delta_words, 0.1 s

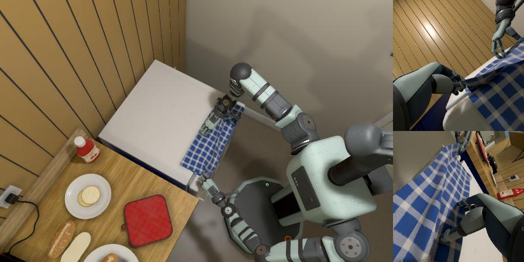R 132 1403 604, -12 99 7, -67 -3 -75, 78, tips 12 -7 104, 18 82 106, 3 86 105, -11 86 102. L 96 1388 353, -39 62 68, 52 76 -39, 0, tips 12 -40 104, 21 -44 106, 4 -37 104, -11 -38 102. Camera 1417, 4 92 39, 100 -5 0

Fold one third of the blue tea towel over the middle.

R left 11 down 1 away 3 tipaway 0 open 1t500500500i500504499m500500500r500500500 L right 0 open 1t502483492i495516493m500503498r500499500
